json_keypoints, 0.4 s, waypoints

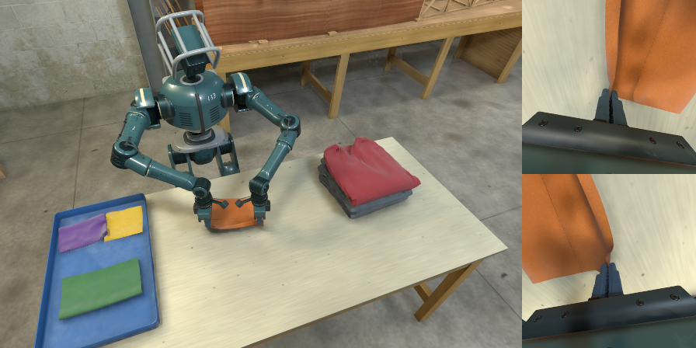R 497 -81 861, 6 -2 -100, 95 -29 6, 2. L 545 131 845, 6 -2 -100, -95 30 -6, 3. Base. Camera 1325 -137 1938, -67 24 -70, 33 94 0
{"right": {"points": [489.7, -79.1, 980.6, 486.5, -78.1, 860.1, 507.5, -84.6, 861.5]}, "left": {"points": [538.0, 133.7, 964.3, 534.2, 134.6, 843.8, 555.7, 127.9, 845.2]}, "base": [0.0, 0.0, 0.000]}

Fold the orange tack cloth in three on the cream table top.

{"right": {"points": [454.2, -69.3, 1006.6, 457.5, -70.3, 886.0, 481.2, -77.6, 889.3]}, "left": {"points": [515.5, 143.4, 986.3, 512.2, 143.9, 865.8, 533.6, 137.3, 867.3]}, "base": [0.0, 0.1, 0.000]}
